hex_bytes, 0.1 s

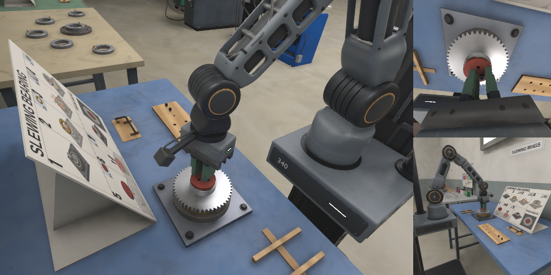R 26 389 366, -1 100 0, -79 -1 61, 16. Base. Camera 482, 5 63 77, 100 -8 0

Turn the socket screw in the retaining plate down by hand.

800800800800800800DD6800800800
